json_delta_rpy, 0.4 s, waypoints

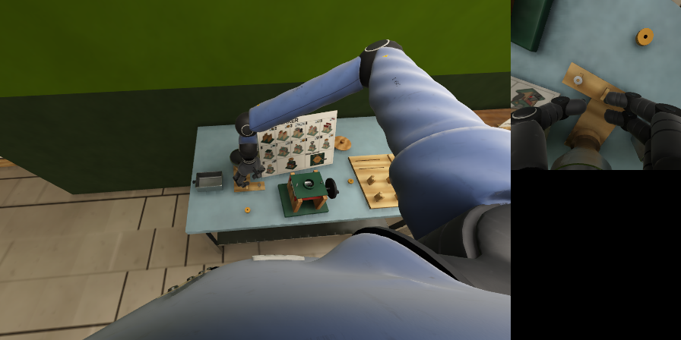R 602 -89 50, 0 0 -100, -33 94 0, 27, tips 0 -25 158, 15 24 160, -15 24 160. Base. Camera 127 -19 888, 53 -11 -84, -20 -98 0

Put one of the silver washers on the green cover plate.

{"arm": {"position": {"x": 7.3, "y": 25.0, "z": -2.3}, "rotation": {"roll": 0.1, "pitch": 0.1, "yaw": 14.0}, "grip": 0.15, "thumb": {"thumb_x": 0.0, "thumb_y": 1.1, "thumb_z": 0.3}, "index": {"index_x": 0.0, "index_y": -1.1, "index_z": 0.3}, "middle": {"middle_x": 0.0, "middle_y": -2.6, "middle_z": -0.1}}, "base": {"forward": 0.4, "left": 0.0, "turn_left": 0.0}}
